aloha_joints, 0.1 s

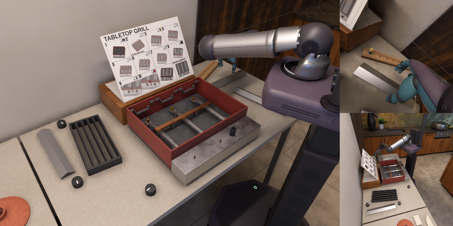R joints 0 107 -75 100 147 77 -90, 428 -359 108, 0 1 -100, 93 -37 -1, 74, tips 15 2 125, 24 91 126, 6 91 125, -10 40 66, -21 39 60. Torso joints 868. Base. Camera 57 907 833, 39 -67 -64, -86 -51 1
[-0.005, 1.862, -1.315, 1.738, 2.561, 1.336, -1.571, 0.77, 0.015, 0.002, 0.125, 0.024, 0.091, 0.126, 0.006, 0.091, 0.125, -0.010, 0.040, 0.066, -0.021, 0.039, 0.060, 0.868, 0.000, 0.000, 0.000]

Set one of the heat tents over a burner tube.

[0.060, 1.905, -1.289, 1.641, 2.602, 1.288, -1.595, 0.77, 0.015, 0.003, 0.125, 0.024, 0.091, 0.126, 0.006, 0.091, 0.125, -0.009, 0.040, 0.066, -0.021, 0.039, 0.060, 0.868, 0.000, 0.000, 0.000]
